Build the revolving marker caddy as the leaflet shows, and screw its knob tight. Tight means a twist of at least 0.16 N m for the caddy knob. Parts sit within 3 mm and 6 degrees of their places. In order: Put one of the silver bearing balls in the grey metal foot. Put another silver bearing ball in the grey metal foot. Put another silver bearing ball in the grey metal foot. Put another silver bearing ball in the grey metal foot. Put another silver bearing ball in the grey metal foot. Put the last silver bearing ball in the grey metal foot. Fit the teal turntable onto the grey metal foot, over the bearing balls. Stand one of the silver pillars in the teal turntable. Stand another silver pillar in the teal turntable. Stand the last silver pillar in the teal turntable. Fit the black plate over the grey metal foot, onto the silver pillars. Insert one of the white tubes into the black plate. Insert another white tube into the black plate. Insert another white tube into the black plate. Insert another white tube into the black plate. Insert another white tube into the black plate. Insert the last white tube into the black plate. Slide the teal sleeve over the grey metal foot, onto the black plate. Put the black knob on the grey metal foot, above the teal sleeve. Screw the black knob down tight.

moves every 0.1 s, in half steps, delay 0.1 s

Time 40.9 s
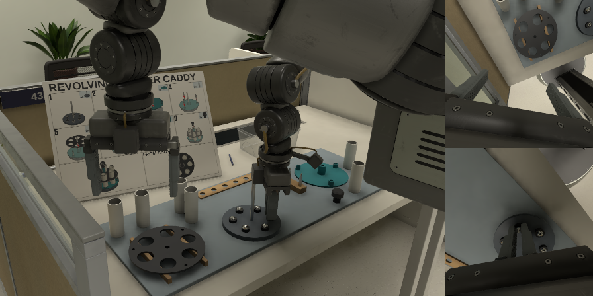C523 R530623443501600500509500400010e562524485 L468581392500600500600500501110e448481343

R500484500
R503468505500502500500
R516452525502506506500
R535446549502512511511
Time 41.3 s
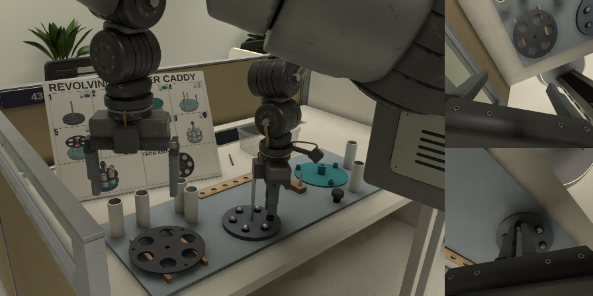C523 R530619444500600500508500400012e562522486 L468581392500600500600500501110e448481343

R549454571503516515500
R557468582502520518504
R558482589503520519500
R558490589503520519505
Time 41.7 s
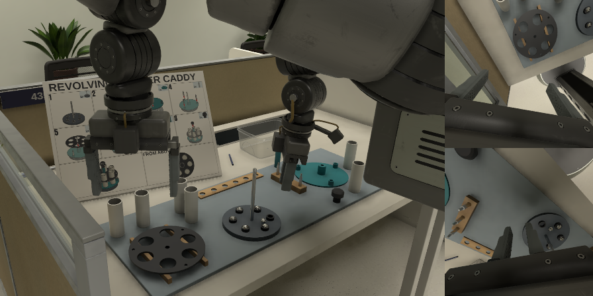C523 R540610459489599503496502400025e577515499 L468581392500600500600500501110e448481343

R558498589503520519500e631502557
R561500589504522521504e640504549
R562500591504522521500e648504539
R561500589504522521503
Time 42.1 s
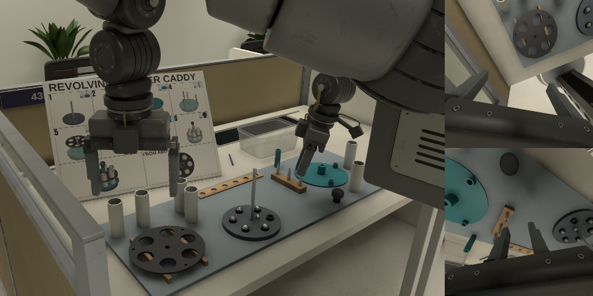C523 R552609477475597508481503402034e603515511 L468581392500600500600500501110e448481343

R559502590504522521500
R558508589503520519500
R555520584503518519500
R551530577502518518500
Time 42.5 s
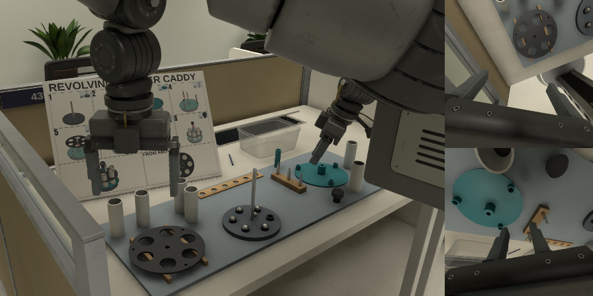C523 R564610495464592515466502406037e634518514 L468581392500600500600500501110e448481343

R536530555502514513500
R522522533501508509505
R509512513
R502504503501500502500
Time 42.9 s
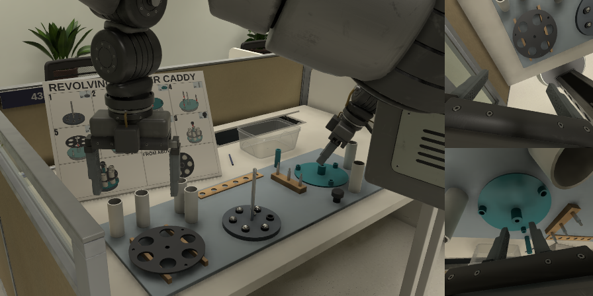C523 R571616506458589519458500409037e652522511 L469581392500600500600500501110e448481343

hold
R500502500500500500505
R500500500500500500497
hold
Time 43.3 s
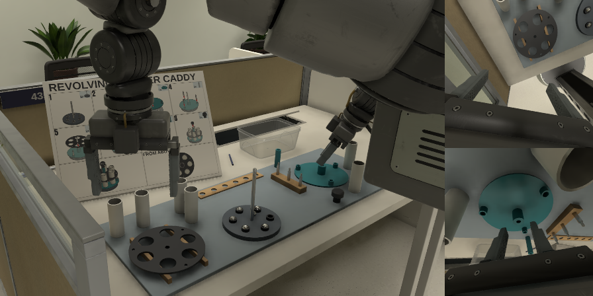C523 R571616506458589519459500409042e653522511 L468581392500600500600500501110e448481343

hold
hold
R493492493500494500500
R483484482500488500500e484488505
R472476468501476497500
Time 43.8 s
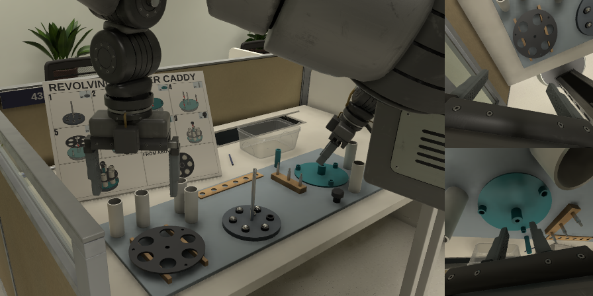C523 R570615505457588518461500408039e653522511 L468581392500600500600500501110e448481343

R463472458502468496503
R458476454502464496500
R458484451501462497496
R458492451499462496500
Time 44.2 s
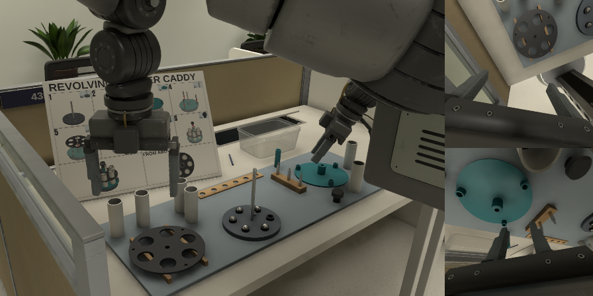C523 R563610496456589510482502402042e646520513 L468581392500600500600500501110e448481343

R458494451499462496491
R456498452501464497500
R456500452501464497489e437498503
R458500451502462496500e436494504
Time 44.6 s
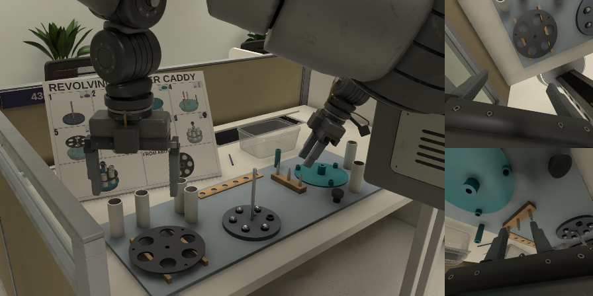C523 R554609486457590498509502400042e636519514 L468581392500600500600500501110e448481343

R459498453502462496500e433492501
R461500452501462497495
R461500452501464497496
R459500453501464497500
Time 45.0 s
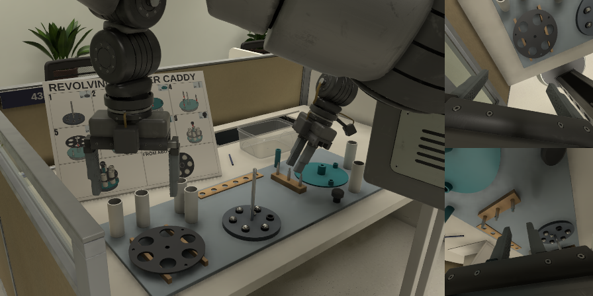C523 R546610477461591488535503406027e622519514 L468581392500600500600500501110e448481343

R459500453501462497500
R459500453502462496500
R459500453502462496496
R459500453501464497500
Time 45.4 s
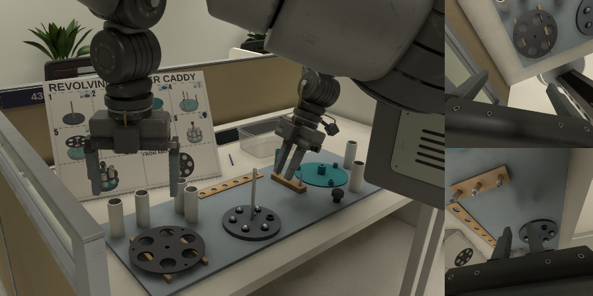C523 R538610467468592480559503419023e608519512 L468581392500600500600500501110e448481343

R461502452501464497500
R462506453502464496500
R462510453502462496500e425494470
R463516455501462497500e425496466
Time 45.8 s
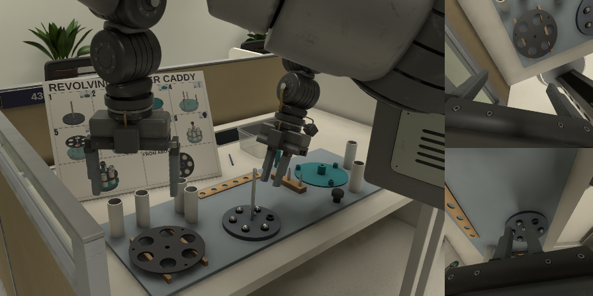C523 R529611456478594473580501440023e590518506 L468581392500600500600500501110e448481343

R464522457501464497503e427504462
R471522467501472497500e445512467
R480520477501482497500e462510475
R491512489500492500495e482508488
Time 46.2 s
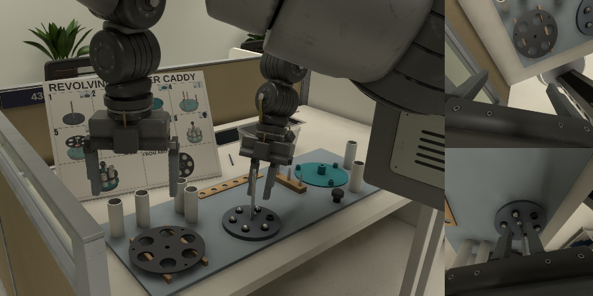C523 R523615449485594469590500456026e579519500 L468581392500600500600500501110e448481343

hold
hold
hold
hold
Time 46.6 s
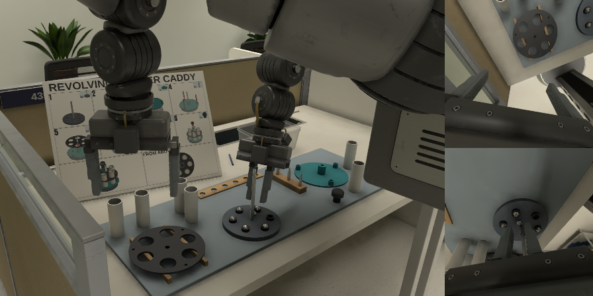C523 R522616448486594469591500458021e577520499 L468581392500600500600500501110e448481343

hold
R499508496
R498518494
R497526492
R496526493
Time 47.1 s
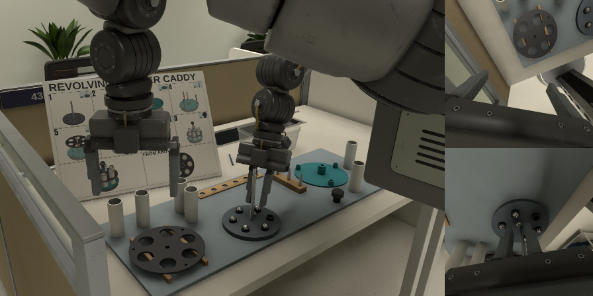C523 R522618447486594469591500458021e577521498 L468581392500600500600500501110e448481343

R497526492
R498522494
R498514497
hold
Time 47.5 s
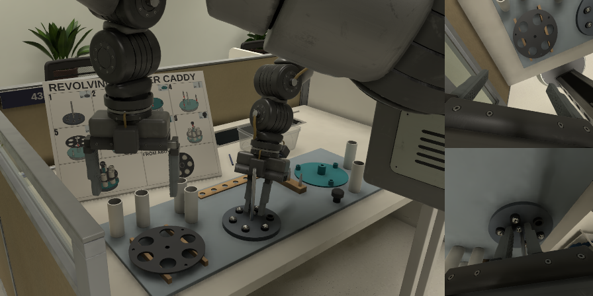C523 R521623446486594469591500458021e575525496 L468581392500600500600500501110e448481343

hold
R502498499500500500487
hold
hold
R500500500
